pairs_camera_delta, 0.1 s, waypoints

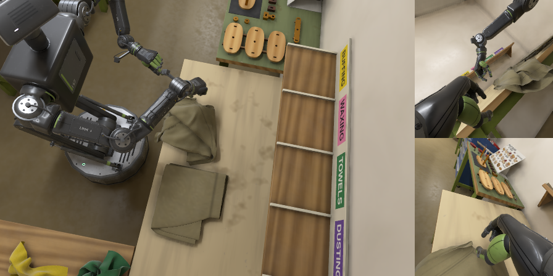R -58 -206 1374, -6 34 94, 70 -65 29, 12, tips 15 29 124, 16 67 125, 6 44 73, -10 40 65, -21 39 59. L -234 -318 1462, 59 64 49, -54 -14 83, 16, tips 15 -25 124, 16 -69 126, 6 -44 74, -10 -40 66, -21 -39 60. Base. Camera 2102, 7 -35 -94

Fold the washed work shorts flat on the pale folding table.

R: position x=-5 y=-3 z=+13 rotation rx=+0.6 ry=-3.6 rz=-9.3 grip=+1 thumb thumb_x=+0 thumb_y=-2 thumb_z=+0 index index_x=+0 index_y=+1 index_z=+0 middle middle_x=+0 middle_y=+0 middle_z=+1 ring ring_x=+0 ring_y=+0 ring_z=+1 little little_x=+0 little_y=+0 little_z=+1 | L: position x=+0 y=+0 z=+0 rotation rx=+0.2 ry=-0.1 rz=+0.1 grip=-1 | base forward=+0 left=+0 turn_left=+0.0
